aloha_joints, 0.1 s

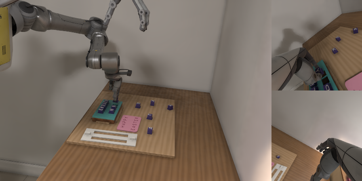R joints 104 40 -56 83 -108 98 -118, 630 6 1322, 0 0 -100, 100 0 0, 104, tips 9 -10 133, 25 112 135, 7 113 135, -11 113 131. L joints 53 69 -75 128 63 -112 170, 495 385 920, 0 0 -100, 15 -99 0, 6, tips 16 -34 134, 17 -65 136, 7 -48 68, -11 -47 60. Torso joints 777. Base. Camera 901 -885 1431, -22 92 -33, 96 27 9
[0.926, 1.196, -1.302, 2.226, 1.095, -1.960, 2.970, 0.06, 0.016, -0.034, 0.134, 0.017, -0.065, 0.136, 0.007, -0.048, 0.068, -0.011, -0.047, 0.060, 1.807, 0.693, -0.983, 1.455, -1.885, 1.715, -2.058, 1.00, 0.009, -0.010, 0.133, 0.025, 0.112, 0.135, 0.007, 0.113, 0.135, -0.011, 0.113, 0.131, 0.777, 0.000, 0.000, 0.000]

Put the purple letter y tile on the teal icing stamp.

[0.916, 1.187, -1.309, 2.217, 1.079, -1.955, 2.976, 0.00, 0.019, -0.046, 0.131, 0.018, -0.055, 0.132, 0.007, -0.048, 0.068, -0.011, -0.046, 0.061, 1.807, 0.693, -0.983, 1.455, -1.885, 1.715, -2.058, 1.00, 0.009, -0.010, 0.133, 0.025, 0.112, 0.135, 0.007, 0.113, 0.135, -0.011, 0.113, 0.131, 0.777, 0.000, 0.000, 0.000]
